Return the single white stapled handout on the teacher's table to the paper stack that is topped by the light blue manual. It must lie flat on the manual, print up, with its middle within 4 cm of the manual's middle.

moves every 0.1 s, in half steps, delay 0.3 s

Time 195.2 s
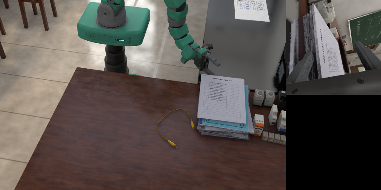C545 R594794588558507419498401490082e544730639

R494482474
R500492468
R502498462
R503496464
R503496471
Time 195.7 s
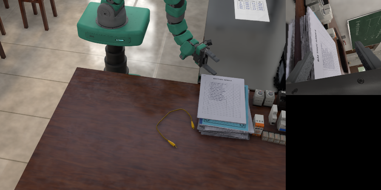C545 R593790587558507419498401490082e542727637

R501496482
hold
R499496498
hold
hold
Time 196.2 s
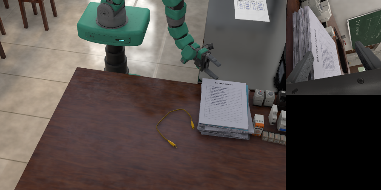C545 R593790580558507419498401490082e541727633

R496490506
R492482512
R490468517503498503500
R490456517507498508500
R490442513515500516500e467404524
R495438509520500522500e460386529
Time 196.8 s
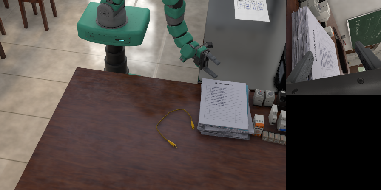C545 R592787582559509419499401489082e539723634

R496434506525498524500e455378531
R495436504528498527500
R495436504527498528500
R496442506524498523500
R495456504518498518500
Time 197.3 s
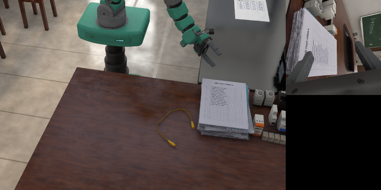C545 R590772585555535424518406470082e529694642

R500468504511498511500
R499486503507500506500
hold
hold
hold
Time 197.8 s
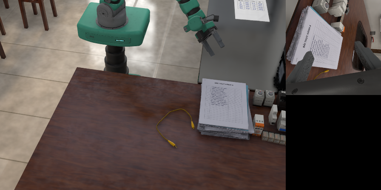C545 R589762586550553431531415457082e527679652

hold
hold
hold
hold
hold
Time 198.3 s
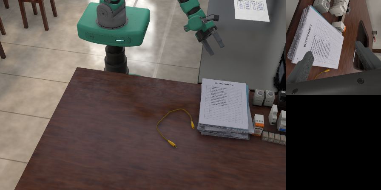C545 R589762586549553431531415457082e527679652

hold
hold
hold
hold
hold
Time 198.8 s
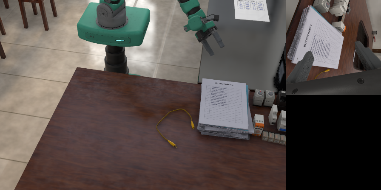C545 R589762586549553431531415457082e527679652

done
